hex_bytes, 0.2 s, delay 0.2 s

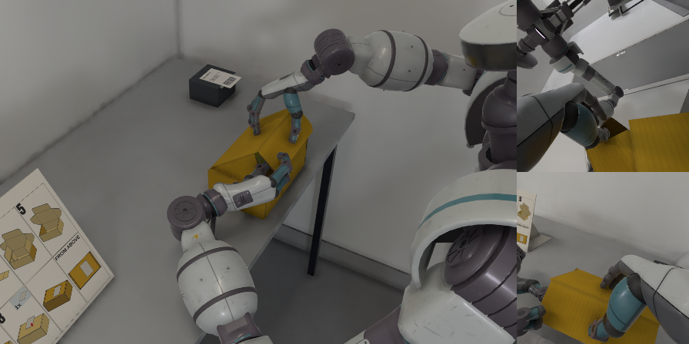R 72 831 1139, -8 95 -30, -90 6 44, 81, tips 22 4 153, 30 99 156, 5 112 154. L 65 843 1017, 34 2 94, -87 39 31, 18, tips 21 -48 152, 29 -88 156, 5 -86 156. Base. Camera 1810, 3 65 76, 100 -4 0

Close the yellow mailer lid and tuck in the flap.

80080080080080080077E80080080080080080080080080080282B7AC800800800FA0800800800800800800800800800800800800
